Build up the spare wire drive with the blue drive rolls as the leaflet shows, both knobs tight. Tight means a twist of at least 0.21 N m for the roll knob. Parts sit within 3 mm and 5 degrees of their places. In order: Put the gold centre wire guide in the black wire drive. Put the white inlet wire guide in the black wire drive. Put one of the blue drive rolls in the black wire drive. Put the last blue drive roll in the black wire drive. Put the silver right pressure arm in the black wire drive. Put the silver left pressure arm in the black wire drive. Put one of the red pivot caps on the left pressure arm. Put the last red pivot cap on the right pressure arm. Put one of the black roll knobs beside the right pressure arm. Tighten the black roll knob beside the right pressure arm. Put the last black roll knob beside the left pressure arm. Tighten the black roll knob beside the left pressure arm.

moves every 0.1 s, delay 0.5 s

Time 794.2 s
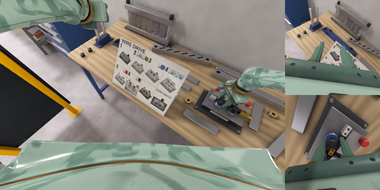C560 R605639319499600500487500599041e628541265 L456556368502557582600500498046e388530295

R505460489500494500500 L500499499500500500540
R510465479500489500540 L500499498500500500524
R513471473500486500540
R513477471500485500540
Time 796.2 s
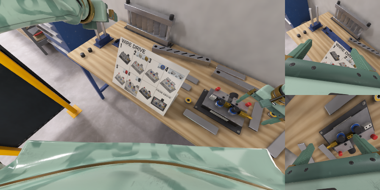C560 R616616296500600500447500585110e636534232 L456556368502557582600500498110e388530295

hold
hold
hold
hold
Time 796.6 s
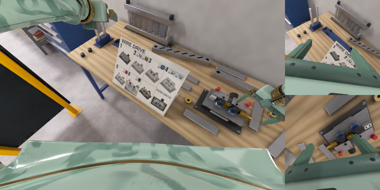C560 R616616296500600500447500585110e636534232 L456556368502557582600500498110e388530295

done
